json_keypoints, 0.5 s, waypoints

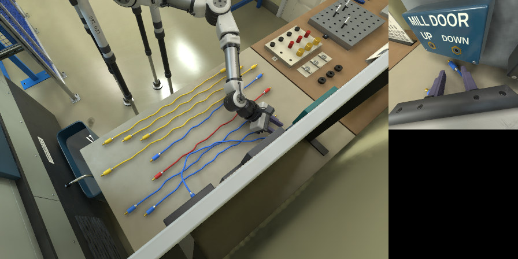R 969 211 30, 70 52 -49, 60 -80 0, 36. Base. Camera 1066 -259 769, -35 24 -90, 58 82 -1
{"arm": {"points": [885.3, 148.3, 88.7, 952.1, 233.7, 30.1, 985.9, 188.6, 30.1]}, "base": [0.0, 0.0, 0.000]}

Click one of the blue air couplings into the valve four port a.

{"arm": {"points": [909.5, 169.3, 75.0, 976.3, 254.5, 16.1, 1010.1, 209.3, 16.1]}, "base": [-0.1, 0.3, 0.000]}
